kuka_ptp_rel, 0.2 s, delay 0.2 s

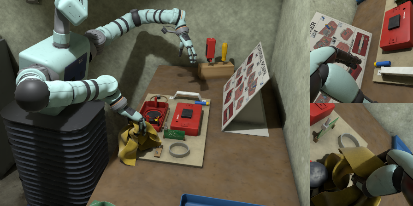R joints 113 79 -99 137 -147 81 -109, 476 -191 100, 0 0 -100, 100 -4 0, 0, tips 22 47 99, 17 70 107, 4 35 104. L joints 80 92 -52 100 129 -74 9, 550 320 202, 0 0 -100, -77 64 0, 81, tips 13 10 103, 18 -89 104, 3 -89 105. Torso joints 156. Base. Camera 834 -1054 769, -27 82 -50, 95 30 -1

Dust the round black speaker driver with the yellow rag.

R: PTP_REL {A1 1.09, A2 -4.79, A3 -0.91, A4 -1.25, A5 -0.79, A6 1.39, A7 3.04}
R: SET_thumb({thumb_x -0.3, thumb_y -3.6, thumb_z 2.4})
R: SET_index({index_x 0.0, index_y 2.8, index_z 0.0})
L: PTP_REL {A1 0.06, A2 0.03, A3 0.02, A4 0.03, A5 0.03, A6 -0.05, A7 0.05}
